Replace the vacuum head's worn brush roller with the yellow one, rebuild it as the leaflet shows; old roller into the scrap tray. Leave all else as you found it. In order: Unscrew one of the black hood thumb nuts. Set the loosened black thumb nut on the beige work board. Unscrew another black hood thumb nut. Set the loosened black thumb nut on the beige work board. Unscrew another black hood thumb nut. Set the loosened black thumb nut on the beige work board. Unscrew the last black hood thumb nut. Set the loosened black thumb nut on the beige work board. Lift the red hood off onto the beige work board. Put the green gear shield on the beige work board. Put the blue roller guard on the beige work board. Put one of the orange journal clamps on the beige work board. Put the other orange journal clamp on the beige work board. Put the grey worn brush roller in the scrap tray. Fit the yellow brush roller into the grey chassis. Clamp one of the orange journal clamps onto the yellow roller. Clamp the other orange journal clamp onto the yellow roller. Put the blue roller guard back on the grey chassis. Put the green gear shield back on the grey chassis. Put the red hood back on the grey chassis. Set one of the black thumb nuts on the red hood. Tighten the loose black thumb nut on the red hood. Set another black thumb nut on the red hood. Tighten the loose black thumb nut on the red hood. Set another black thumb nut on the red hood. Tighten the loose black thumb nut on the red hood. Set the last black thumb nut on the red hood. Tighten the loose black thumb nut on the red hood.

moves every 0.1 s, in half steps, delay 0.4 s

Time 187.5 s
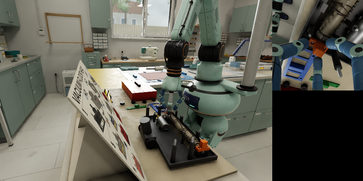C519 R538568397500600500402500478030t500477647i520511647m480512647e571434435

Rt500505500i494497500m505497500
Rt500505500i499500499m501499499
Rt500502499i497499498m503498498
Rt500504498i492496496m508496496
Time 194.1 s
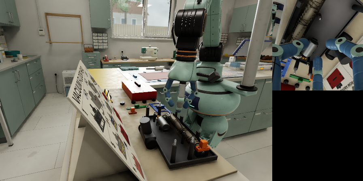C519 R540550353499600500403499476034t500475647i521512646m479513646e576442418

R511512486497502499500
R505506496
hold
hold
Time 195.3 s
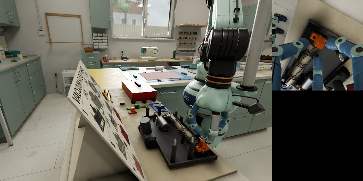C519 R551563340500600500402500478034t500475647i521512646m479513646e578451407

hold
R500500500
hold
Rt500506499i497498500m503498500
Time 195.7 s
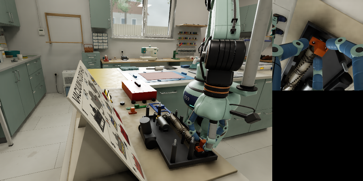C519 R551567340500600499402500478034t500475647i521512646m479513646e577453405

hold
Rt500505500i496498500m503498500
Rt500504500i496498500m504498500
Rt500504500i496498500m504498500
Rt500505500i496498500m504498500
Rt500504500i496498500m504497500
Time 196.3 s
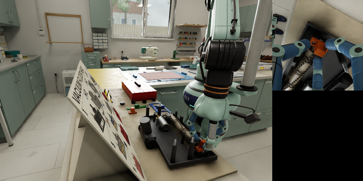C519 R551568340500600499402500478026t500480646i519511646m481511646e577453405

Rt500504500i496498500m504497500
Rt500504500i501500500m504497500
Rt500504500m501500500
Rt500501500i498499499m501500499
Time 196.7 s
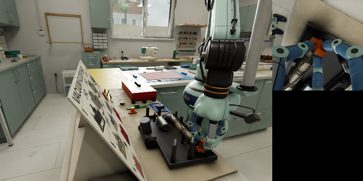C519 R551568340500600499402500478017t500486646i515509647m486509646e577453405

Rt500503498i492496497m506497497
Rt500506496i488493494m511494494
Rt500507496i488494494m512493494
Rt500505497i491496496m509495495
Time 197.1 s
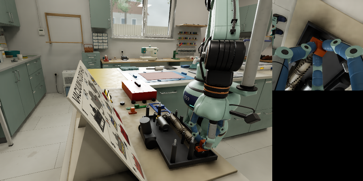C519 R551568340500600499402500478011t500489646i514507646m488507646e577453405

hold
R500498500m508496496
R500494500
R500488500
R500474500
R500460500t500506497i490495495m510495495
R500456500503500501500
R500458500
R500474500
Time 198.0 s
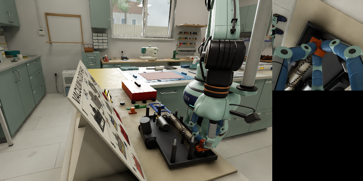C519 R551566340500600499402500478011t500489645i514507646m488506646e578452406

R500490500
hold
hold
R501482502
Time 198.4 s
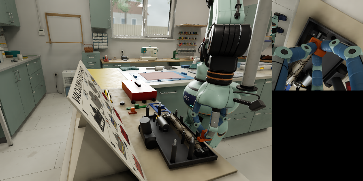C519 R551557340499600500402499478010t500489645i514507646m488506646e579449409

R498462510
R478450545
R456450585500498500500
R443462608i489495494
